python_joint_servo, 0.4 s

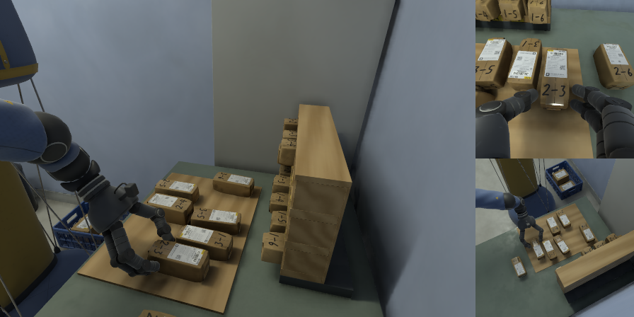R joints 80 44 -123 116 -30 -61 -127, 731 -220 49, 67 -5 -74, -8 -100 0, 60, tips 0 -42 177, 15 41 179, -15 41 178. Torso joints 852. Base. Camera 972 -593 503, -15 87 -47, 98 18 2
arm.servo_j([1.396, 0.764, -2.153, 2.027, -0.515, -1.073, -2.217])
arm.gripper.move(0.060)
arm.move_thumb(0.000, -0.042, 0.177)
arm.move_index(0.015, 0.041, 0.179)
arm.move_middle(-0.015, 0.041, 0.178)
torso.move(0.852)
base.move(0.000, 0.000, 0.000)

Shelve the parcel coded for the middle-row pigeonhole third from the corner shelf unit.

arm.servo_j([1.391, 0.769, -2.151, 2.025, -0.494, -1.072, -2.240])
arm.gripper.move(0.055)
arm.move_thumb(0.000, -0.038, 0.177)
arm.move_index(0.015, 0.036, 0.178)
arm.move_middle(-0.015, 0.036, 0.178)
